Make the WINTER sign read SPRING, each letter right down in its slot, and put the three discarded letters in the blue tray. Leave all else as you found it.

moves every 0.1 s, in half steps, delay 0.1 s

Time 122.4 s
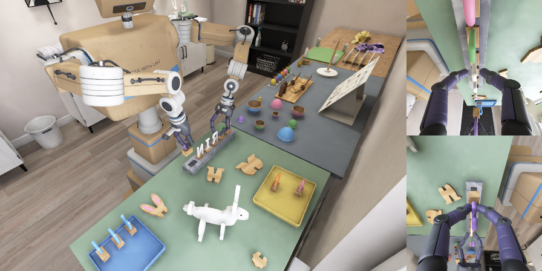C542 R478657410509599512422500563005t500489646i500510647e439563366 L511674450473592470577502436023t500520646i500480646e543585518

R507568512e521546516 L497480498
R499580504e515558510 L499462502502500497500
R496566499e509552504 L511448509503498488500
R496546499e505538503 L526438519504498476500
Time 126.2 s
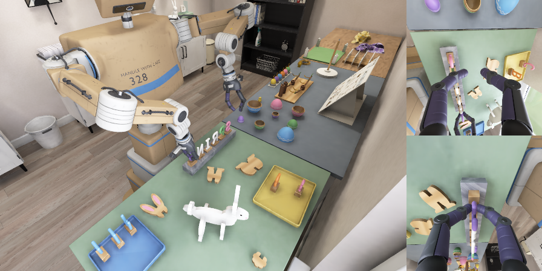C542 R480679412513597522424495564004t500489646i500510647e439581364 L535650464526594478572466440023t500520646i500480647e542562520

R497498501
hold
hold
R496500495505500496500
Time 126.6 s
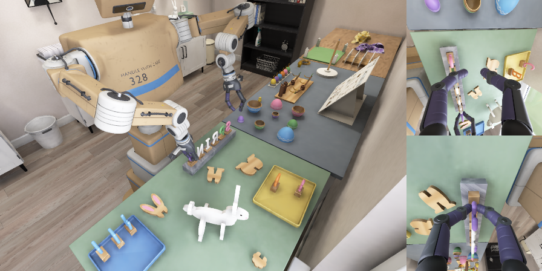C542 R480679412513597523424495564004t500489646i500510647e439581364 L535650464526594478572466440023t500520646i500480647e542562520

R493504493510500492500
R493508493510500492500
R493508496
R497508498504500498500
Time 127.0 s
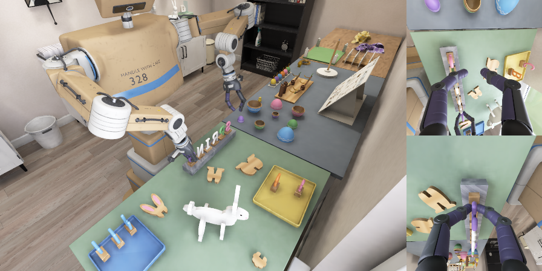C542 R479681411516595528423495564004t500489646i500510647e435584360 L535650464526594478572466440023t500520646i500480647e542562520

R498506499
R497504501
hold
hold
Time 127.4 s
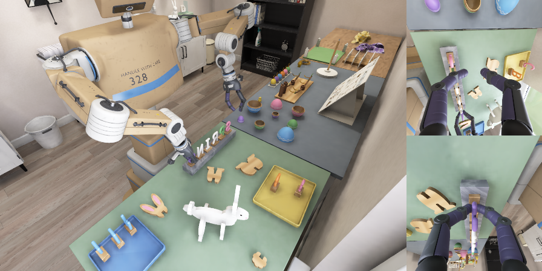C542 R480682411517594529423494564003t500490646i500510647e434585359 L535650464526594478572466440023t500520646i500480647e542562520

Ri500492497
Rt500503499i500494498 L499496502
Rt500501499i500498499 L508492517
Rt500499500i500501500 L521484538504500498500
Rt500497500i500503500 L543472569508498495500e491484573
